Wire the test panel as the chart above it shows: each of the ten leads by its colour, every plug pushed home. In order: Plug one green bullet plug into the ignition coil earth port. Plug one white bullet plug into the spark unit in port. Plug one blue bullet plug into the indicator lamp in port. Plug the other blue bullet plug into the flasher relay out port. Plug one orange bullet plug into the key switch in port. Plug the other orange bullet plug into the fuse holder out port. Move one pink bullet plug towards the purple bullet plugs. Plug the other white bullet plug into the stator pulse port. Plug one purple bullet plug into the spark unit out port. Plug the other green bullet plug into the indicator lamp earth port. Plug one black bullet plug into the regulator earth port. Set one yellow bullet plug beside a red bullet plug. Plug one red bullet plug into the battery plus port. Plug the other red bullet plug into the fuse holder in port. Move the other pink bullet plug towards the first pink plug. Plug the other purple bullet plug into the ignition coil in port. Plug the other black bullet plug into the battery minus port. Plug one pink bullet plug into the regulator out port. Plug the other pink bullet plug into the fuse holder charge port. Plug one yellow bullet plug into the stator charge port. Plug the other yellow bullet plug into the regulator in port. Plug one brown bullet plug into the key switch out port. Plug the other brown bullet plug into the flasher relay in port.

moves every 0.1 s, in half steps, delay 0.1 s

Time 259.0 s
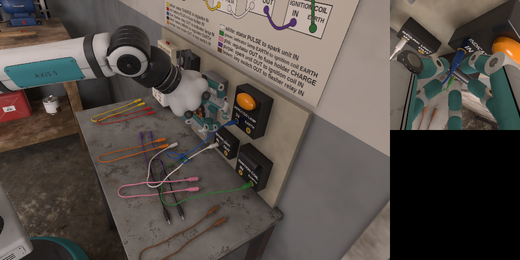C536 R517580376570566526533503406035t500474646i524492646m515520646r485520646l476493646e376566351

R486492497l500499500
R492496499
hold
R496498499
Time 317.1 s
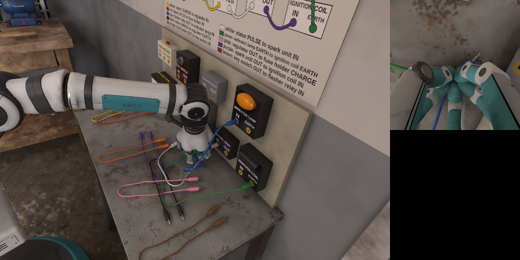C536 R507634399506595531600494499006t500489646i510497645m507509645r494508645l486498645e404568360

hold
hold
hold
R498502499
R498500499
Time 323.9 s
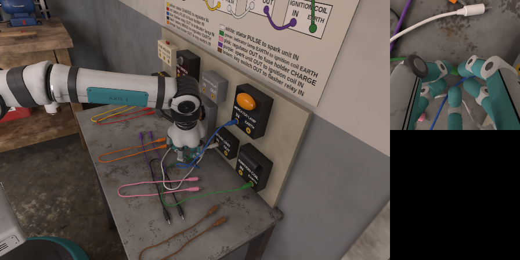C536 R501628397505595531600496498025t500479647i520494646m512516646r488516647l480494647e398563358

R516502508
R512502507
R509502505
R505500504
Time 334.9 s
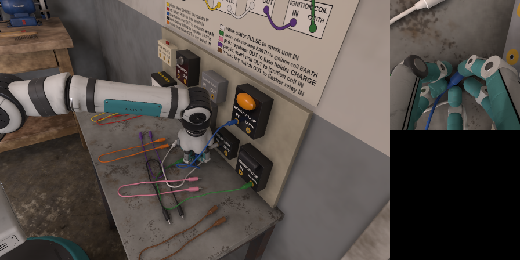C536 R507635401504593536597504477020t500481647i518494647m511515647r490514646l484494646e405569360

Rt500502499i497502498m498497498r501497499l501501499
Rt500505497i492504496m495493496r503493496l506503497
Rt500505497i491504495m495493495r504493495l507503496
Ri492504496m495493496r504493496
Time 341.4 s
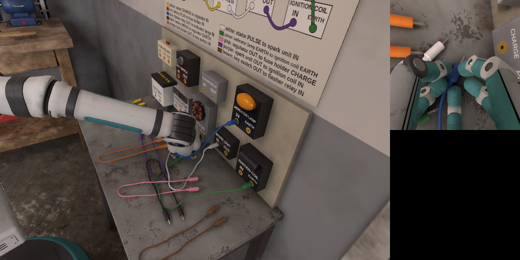C536 R499634410505574567593520470023t500480647i519494647m512516647r489514646l483495646e397563356

Rr490513505
Rl485495505
Rl485495505
R499514502t500503500i497501500m498497500r499502502l497498503
R499516502t500505500i495501500m496495500r502499501l502500501
R499518504t500505500r503498501l503500501
Rt500505500i495501500m497496499r501498501l502502501
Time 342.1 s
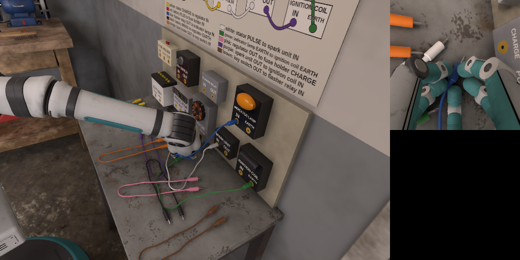C536 R499634410505575566593520470018t500482647i517495647m510514647r491513645l485494645e398563356

Rt500501499i498501499r497501501l497501501
Rt500505498i494502497m495494496r500497499l501503499
Rt500508495i490504494m492490493r503493496l506505496
Ri490503495m492490494
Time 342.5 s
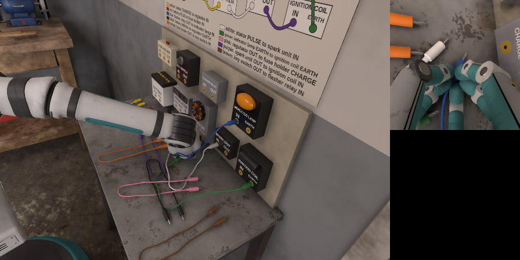C536 R499635410505575567593520470010t500486646i512496646m508510647r495511644l489494644e398563356

Rr502493497
Rt500506497l505504497
hold
R498502499
R499500497
R497496497
R498492495
R498486495
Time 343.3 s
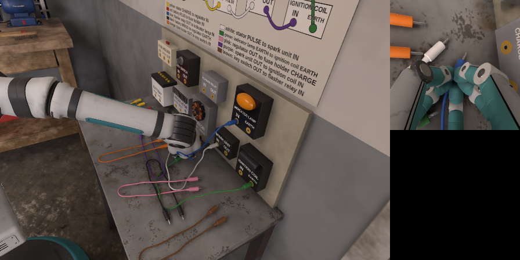C536 R499635410505574567593521470006t500488646i509496645m507508646r495509644l490494644e398563356

R498484495r503494496
R498488495
R499492497
R498494499
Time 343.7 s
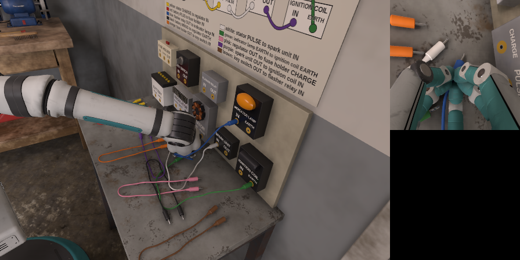C536 R498633409505574567593521470006t500488646i509496645m506508646r495509644l490495644e397562355

R498496499
hold
hold
R498502499502500501500
R498506499504500499500
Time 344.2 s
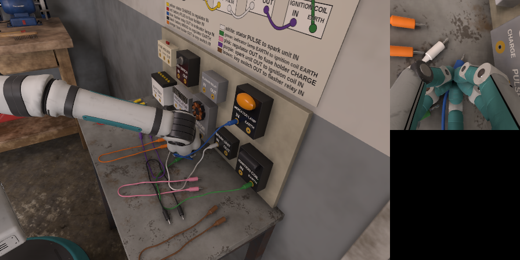C536 R498632409505574567593521470006t500488646i509496645m506508646r495509644l490495644e397562355

R498510499504502499500
R498508499504502499500i494503496
R497504501t500503498i498502497m497496496r501497498l502503498
R497502501t500496500i505499500m502503499r497503501l496501501
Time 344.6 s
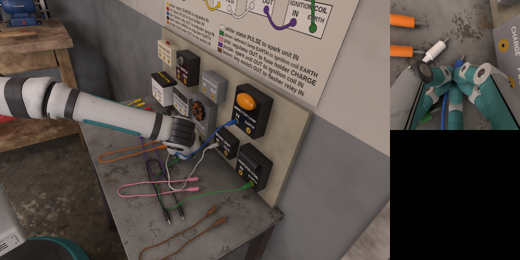C536 R498634409505572569593522470006t500488646i509496645m506508646r495509644l490495644e397562355

R497500503t500492501i510497502m505508500r494506502l492499502
R498500506m505507501r494506502l491499502
R498502506r494506502l492499502
R498504506r494506503l492499503
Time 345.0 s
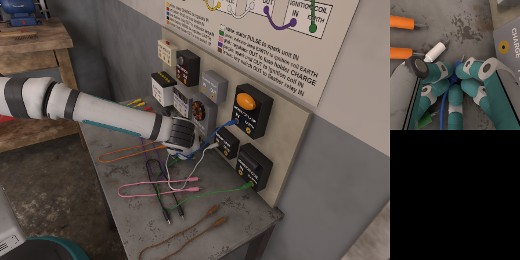C536 R498634410506572569593522470018t500481646i517494646m510514646r491513645l485495645e397562355

Rr494507503l492498503
Ri501500500r494507503l491498503
R499506504502500501500r494507503
Rr494508504l491497504
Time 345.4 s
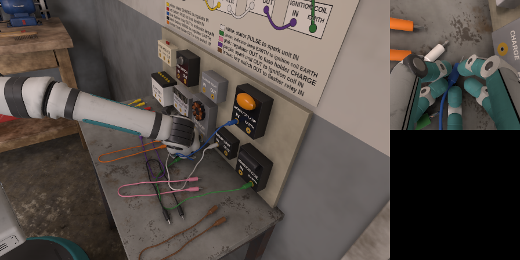C536 R498634411506572569593521470022t500480647i519493647m512516646r490514645l484495645e397562355

Rr494508504l491497504
Rl491497504
Rt500499500m501501500r494509504l490496504
Rt500498500i502500500m501502500r493510504l488496504
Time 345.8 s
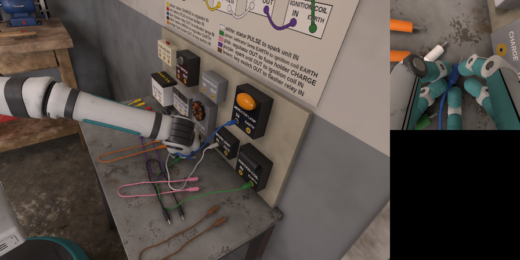C536 R498634411506572569593522470023t500480647i519493646m512516646r489515645l482495645e397562355

R499510504r492511505l487495505
R498512506i501500500r492511505
R497512508r492511505l487496505
Rr491512505l486496505
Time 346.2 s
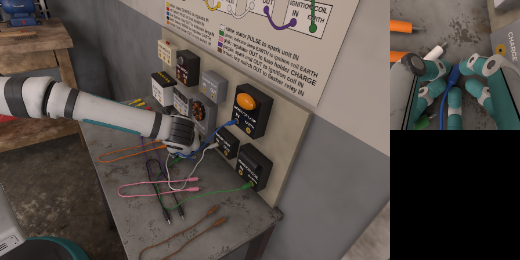C536 R498633411506572569593521470026t500478647i521493646m513518646r489516645l482494645e397562355

Rl486496505
hold
Rr491512505l486495505
hold
Rr491512505l485495506
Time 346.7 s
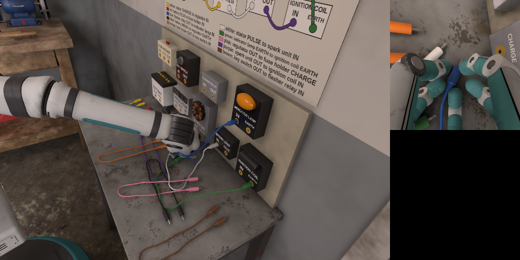C536 R498633411506572569593521470027t500478647i521493646m513518646r488517646l480494646e397562355

Rr491511505l487496505
Rt500504500i497501500m498497500r499501502l499500502
R500518506t500505500i495501500m497496500r503496501l502501501
Rt500505500i495501500r503495501l503501501
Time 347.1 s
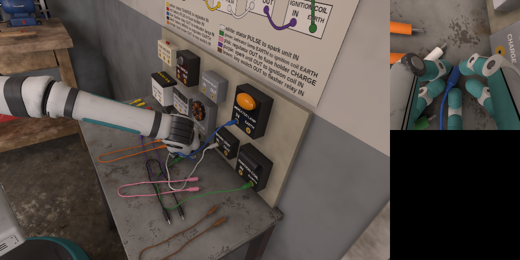C536 R498633411506572569593521470026t500479647i520494647m513517647r488517646l481493646e397562355

Rt500505500i495502500m497496500l502502501
Rt500505500i495502500m497496500r499498502l500503502
Rt500501500i499501500m499499500r497500501l497502502
Rt500504498i494502497m496495497r501495498l502504499
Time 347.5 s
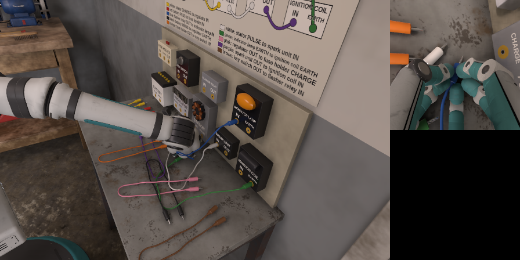C536 R498635412506572569593522470013t500485647i515495647m509513647r495511645l488493645e397563356

Rt500506496i492503495m494492495r502493496l505505497
Rt500506497m495493496r502493497
Ri495501498l504504498
Rt500505498i496501498
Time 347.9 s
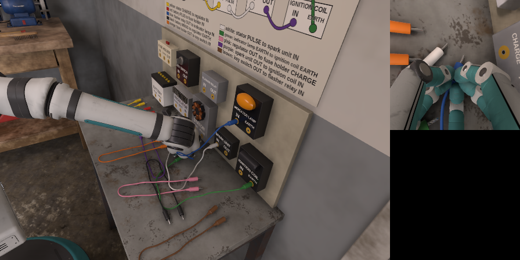C536 R498635412506572569593522470008t500487646i510497644m508510646r496510645l490494645e398563356

R498502499t500506497i495502497m495494495r502493496l505505497
R499498497t500507497i494502496m494493495r503492496l506505496
R499494497
R497486497i494502497m494493495
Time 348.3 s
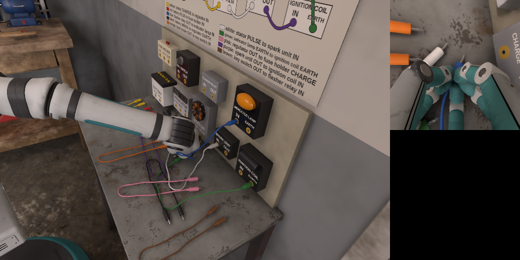C536 R498635412505572569593522470008t500488646i509497644m508509645r496510645l490494645e397563356

R496482494r504491495l507505496
R496484494i494502497
R497488497t500499501i503499503m500501502r497500502l498502502
R498490499m500501501r496500501
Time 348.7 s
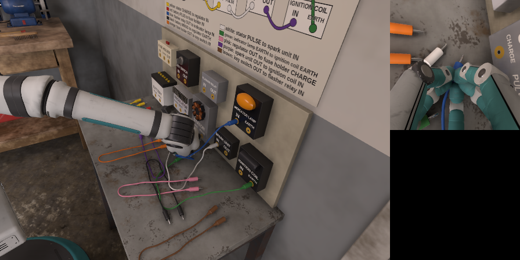C536 R498632411506572570593522470007t500488646i509497644m508509645r496510645l490495645e396562355

Rr496500501
Ri501500500r497498500
Rl501503500
Rr499497499
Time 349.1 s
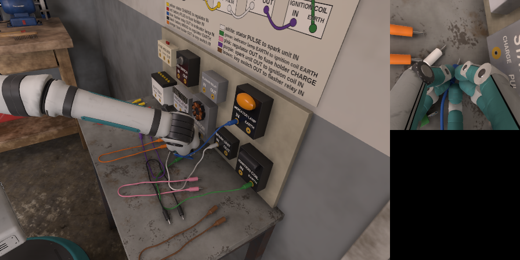C536 R498631411506572569593522470012t500487647i511496647m508511647r492512648l487495648e396562355

Rl502503499
Rr500496498
Rl503503498
R499500497r501496498
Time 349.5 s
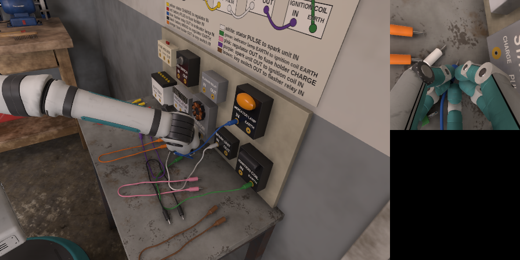C536 R498631411506572570593522470012t500487647i512496646m508511647r491512647l487495648e396562355

R499504497
R498506499l503503497
R498504499t500499499i502499500m501501500l501503497
R497504501t500496499i505498500m503503500r497500498l497502497
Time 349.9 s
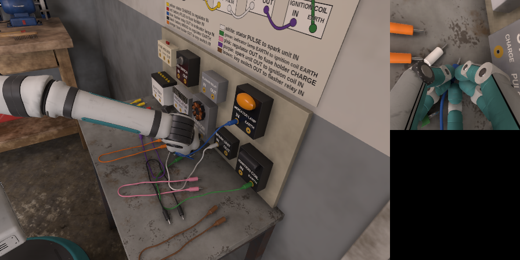C536 R498632411506572570593522470011t500487647i512496646m508511647r492512647l487495647e396562355

R499504502t500492499i508497500m504506500r495503498l493500498
R499504502t500493500r494504498l492500499
R499504502r495504499l492499500
R499504502r498504501l497498501
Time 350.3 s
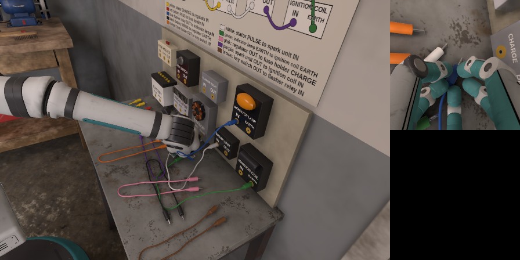C536 R498633411505572570593522470022t500480646i518494646m511515646r489514645l483496644e397562355

R497506501m501501500r498504503l497498503
R497506501
Rr498504503l496498503
Rr497505503l495498503
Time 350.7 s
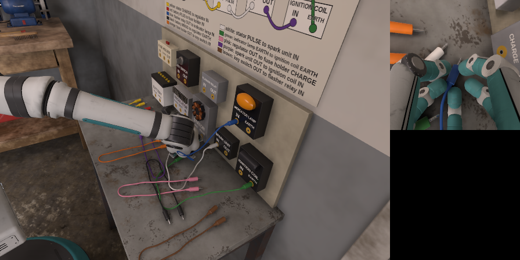C536 R498634411506572569593522470025t500479646i520493646m512517646r489515645l482495645e397562355

hold
Rr496505503l494498503
Rr496506504l493498504
Rt500501500i499501500m499499500r498503503l497499503
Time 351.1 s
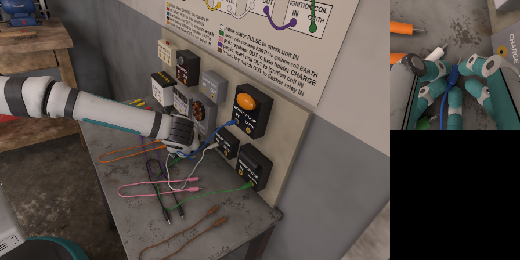C536 R498634411506572569593522470025t500479646i520493646m512517646r489515645l482494645e397562355

R499508502t500505500i496502500m497496500r501499501l502501501
R499510504t500508500i492503500m495493500r502497501l503501501
Rt500505500i495501500m497496500r501497501l503502501
R497506501t500505500i495501500m497496500r497501501l497501501
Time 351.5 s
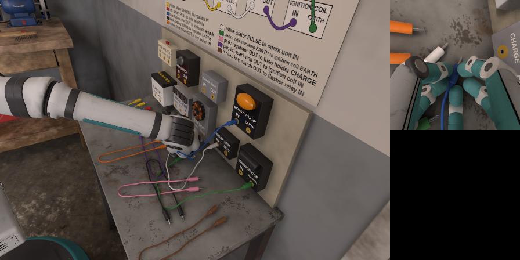C536 R498634412506572569593522470017t500483647i517495647m510514647r493513645l486494645e397562355

Rt500502499i497501498m498497498r499498499l500502499
Rt500505497i493502496m495493496r502494497l505504497
Rt500508495i489504493m493490493r504490495l510505495
Rm493491494r504490495l510505495
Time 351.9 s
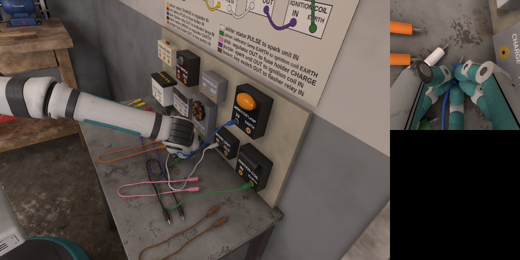C536 R498635412506572569593522470010t500487646i511496645m508510646r494512645l488494645e397562355

Ri491503495
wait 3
R498498499
hold
R498496499
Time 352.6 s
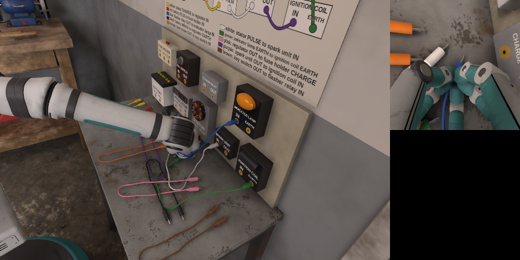C536 R498635412506572569593522470007t500489645i509497644m507508645r495511645l490495645e397562355

R498494499r504491495
R498494499
R498494499
hold
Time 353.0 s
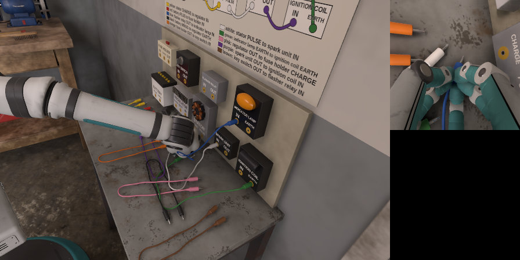C536 R498634412505572570593522470007t500489645i509497644m506508645r495511645l490495645e397562355

R500494500
hold
R498496499
R498496499
R498494499
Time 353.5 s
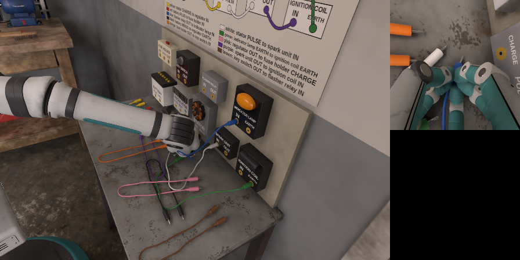C536 R498634412505572570593522470007t500489645i509497644m506508645r495511645l490495645e397562355

R498492499
R498492499
R498492499
hold
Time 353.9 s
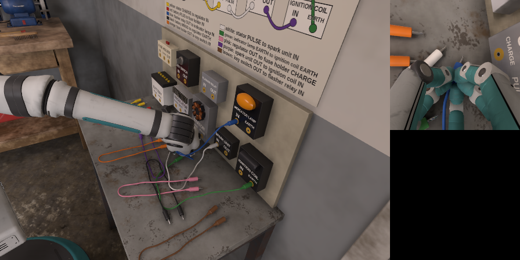C536 R498632412506572570593522470007t500489645i509497644m506508645r495511645l490495645e397562355

hold
hold
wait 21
R495488496501506498500
R492478493501512496500
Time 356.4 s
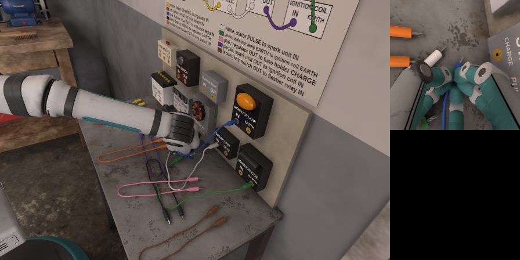C536 R498632412506572570593522470007t500489645i509497644m506508645r495511645l490495645e396562355

R488464487501518496500
R486458484501522496500
R489454483500524494500
R493454483500524494500
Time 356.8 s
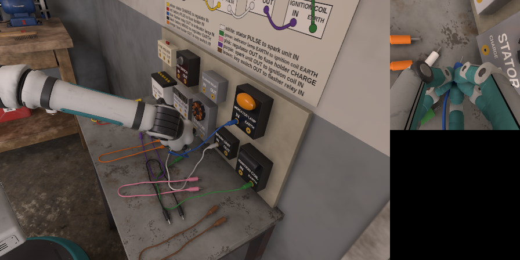C536 R496624409518571568588519457007t500489645i509497644m506508645r495511645l490495645e388557354

R495454483502524494500
R495454483502524494500
R495454483502526494500
R497454484502526494500
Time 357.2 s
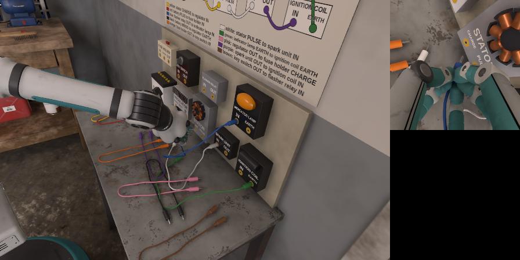C536 R496615405534569564579516441007t500489645i509497644m506508645r495511645l490495645e377552353

R498454482500524494500
R500452483500524494500
R503452486502524494500
R505454487502526494500
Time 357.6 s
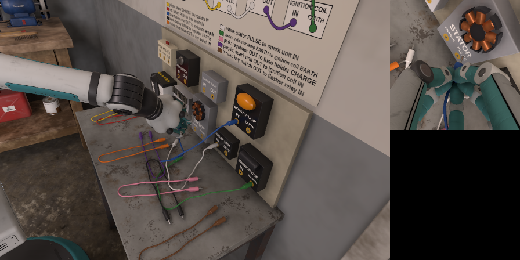C536 R496604402548566557567514427007t500489645i509497644m506508645r495511645l490495645e367549352

R505454487502526494500
R502452488502524494500
R505452487500524494500
R507454488500526494500
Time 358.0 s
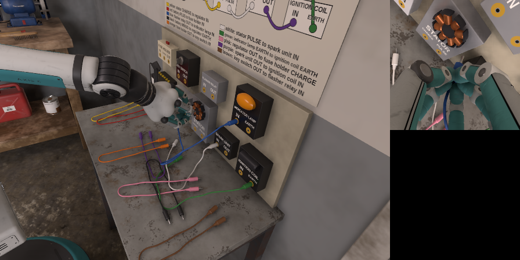C536 R498595399561563548553512416006t500489645i509497644m506508645r495511645l490495645e360548351

R508454495502526494500
R511454500502524494500
R515462505501518496500
R520474509501512496500
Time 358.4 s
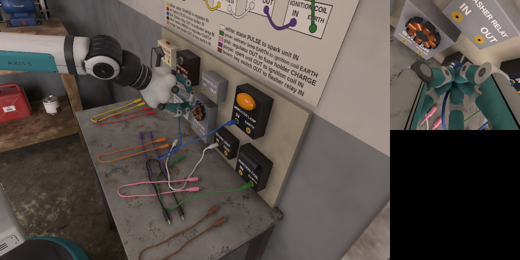C536 R500585398571560536537511408006t500489645i509497644m506508645r495511645l490495645e357547351

R520488509501506498500
R516498508
R509500503
hold
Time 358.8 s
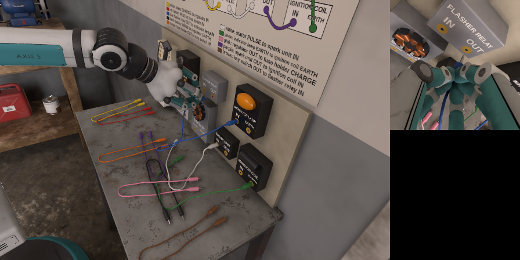C536 R504583400573560534534511407006t500489645i509497644m506508645r495511645l490495645e360548352

hold
hold
hold
hold
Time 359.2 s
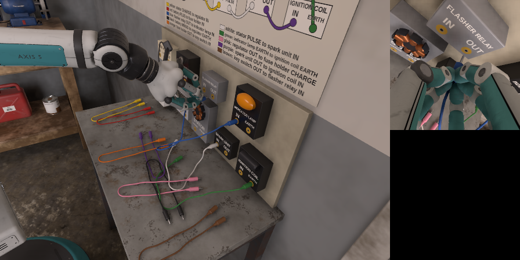C536 R505583400573559534534511407006t500489645i509497644m506508645r495511645l490495645e361548353

R500498500497502501500
R502498501497502503500
R506498502496502505500
R506496502497502508500
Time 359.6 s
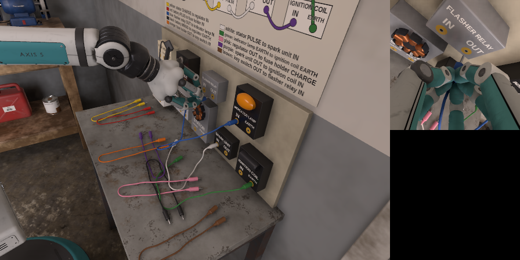C536 R505583400572561532533510406006t500489645i509497644m506508645r495511645l490495645e361548353

R506496502497500508500
R506498502496500505500
R506498502497502503500
hold
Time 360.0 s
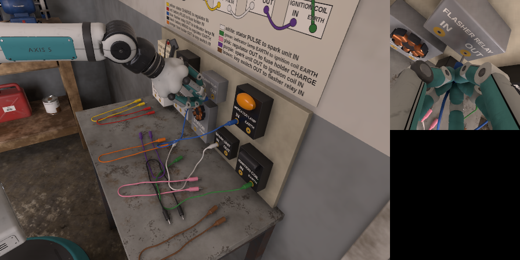C536 R507583401570565530531509406006t500489645i509497644m506508645r495511645l490495645e365549354

R502498501
hold
R501498498
R501496498
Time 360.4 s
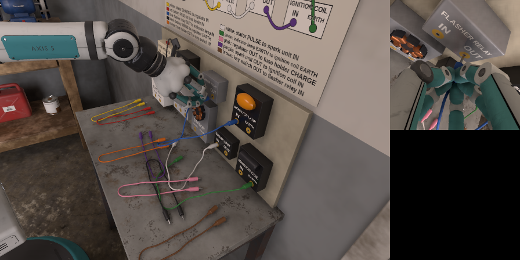C536 R507583401569566529531509405006t500489645i509497644m506508645r495511645l490495645e366549355

R502496501
hold
R500498500
R500498500
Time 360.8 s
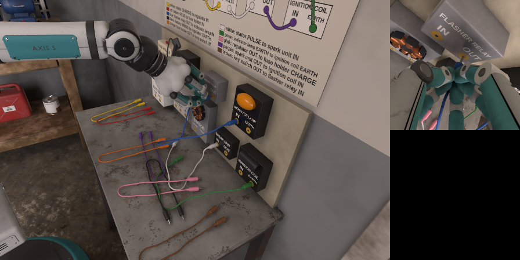C536 R508582402569566529531509405006t500489645i509497644m506508645r495511645l490495645e367549355

R502498501
hold
R503498499
hold
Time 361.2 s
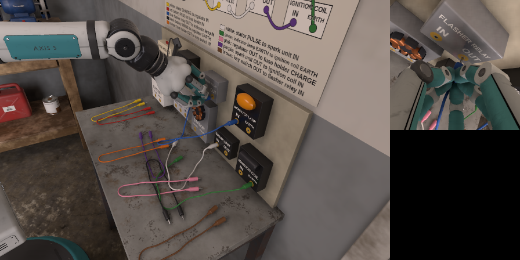C536 R508582402569566529531509405006t500489645i509497644m506508645r495511645l490495645e367549355

R502500501
R498498499
hold
hold
